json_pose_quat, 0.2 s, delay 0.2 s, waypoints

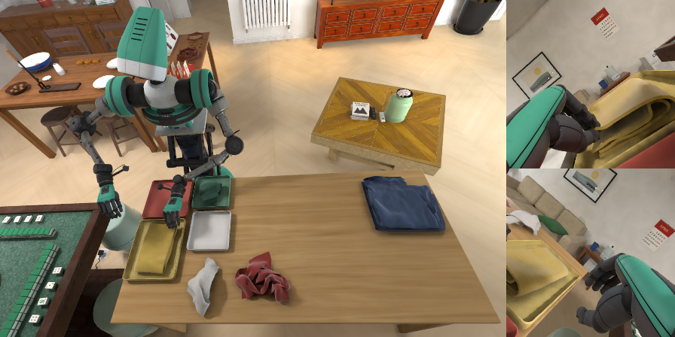R 520 -216 143, 47 17 -86, 82 29 50, 34, tips 15 22 124, 21 72 125, 4 72 125, -12 72 122, -28 74 109. L 556 5 51, 66 -6 -75, -75 7 -66, 0, tips 13 -37 125, 20 -50 125, 4 -50 126, -13 -47 122, -28 -49 110. Base. Camera 1057 504 1108, -61 -7 -79, 0 100 -9
{"right": {"position": [0.520, -0.216, 0.143], "rotation": [0.148, 0.557, 0.789, 0.214], "gripper": 0.034, "thumb": [0.015, 0.022, 0.124], "index": [0.021, 0.072, 0.125], "middle": [0.004, 0.072, 0.125], "ring": [-0.012, 0.072, 0.122], "little": [-0.028, 0.074, 0.109]}, "left": {"position": [0.556, 0.005, 0.051], "rotation": [0.239, -0.629, 0.692, -0.261], "gripper": 0.000, "thumb": [0.013, -0.037, 0.125], "index": [0.020, -0.050, 0.125], "middle": [0.004, -0.050, 0.126], "ring": [-0.013, -0.047, 0.122], "little": [-0.028, -0.049, 0.110]}, "base": [0.000, 0.000, 0.000]}

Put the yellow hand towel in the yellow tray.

{"right": {"position": [0.520, -0.215, 0.143], "gripper": 0.035, "little": [-0.027, 0.074, 0.109]}, "left": {"position": [0.555, 0.004, 0.048], "rotation": [0.250, -0.625, 0.687, -0.273], "thumb": [0.016, -0.057, 0.117], "index": [0.020, -0.038, 0.120], "middle": [0.004, -0.046, 0.124], "ring": [-0.013, -0.048, 0.121]}}
